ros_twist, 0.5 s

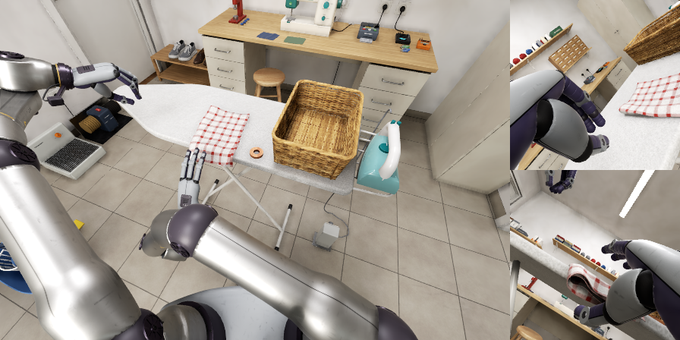R 487 204 830, 91 -16 -38, 37 -5 93, 101, tips 25 33 138, 32 146 119, 5 154 125, -21 147 118. L 639 388 1045, 30 -34 -89, -47 75 -45, 12, tips 17 -37 137, 24 -66 138, 5 -66 138, -13 -67 134. Camera 45 -1 1436, 61 0 -79, -1 -100 0

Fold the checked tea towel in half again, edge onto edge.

right_twist: {linear: {x: 0.102, y: -0.027, z: -0.001}, angular: {x: 0.00, y: 0.00, z: 0.00}}
right_gripper: {position: 0.106}
right_thumb: {thumb_x: -0.008, thumb_y: -0.026, thumb_z: 0.005}
right_index: {index_x: 0.000, index_y: 0.000, index_z: 0.000}
right_middle: {middle_x: 0.000, middle_y: 0.000, middle_z: 0.000}
right_ring: {ring_x: 0.000, ring_y: 0.000, ring_z: 0.000}
left_twist: {linear: {x: 0.000, y: 0.000, z: 0.000}, angular: {x: 0.00, y: 0.00, z: 0.00}}
left_gripper: {position: 0.012}
left_thumb: {thumb_x: 0.000, thumb_y: 0.000, thumb_z: 0.000}
left_index: {index_x: 0.000, index_y: 0.000, index_z: 0.000}
left_middle: {middle_x: 0.000, middle_y: 0.000, middle_z: 0.000}
left_ring: {ring_x: 0.000, ring_y: 0.000, ring_z: 0.000}
